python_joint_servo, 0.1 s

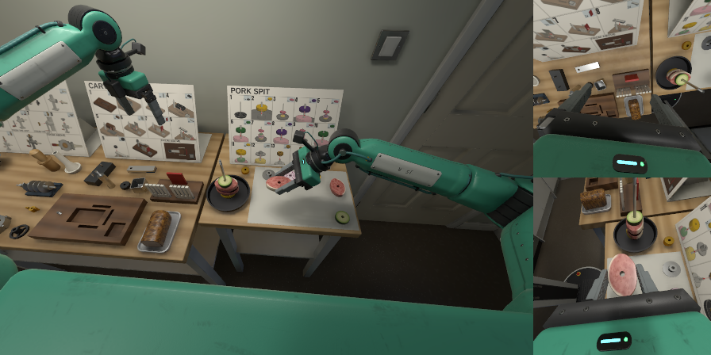R joints 67 41 -79 115 -86 53 -30, 487 -5 146, -7 70 -71, 100 9 -1, 51. L joints 91 60 -77 94 91 -104 15, 600 403 282, 0 0 -100, -33 -94 0, 110. Torso joints 697. Base. Head 5 52. Camera 131 7 621, 62 5 -79, 8 -100 0
right.servo_j([1.170, 0.713, -1.371, 2.003, -1.508, 0.924, -0.525])
right.gripper.move(0.051)
left.servo_j([1.588, 1.047, -1.346, 1.637, 1.595, -1.810, 0.256])
left.gripper.move(0.110)
torso.move(0.697)
base.move(0.000, 0.000, 0.000)
head.move(0.079, 0.901)

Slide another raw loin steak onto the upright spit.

right.servo_j([1.231, 0.606, -1.367, 1.975, -1.565, 0.938, -0.374])
right.gripper.move(0.046)
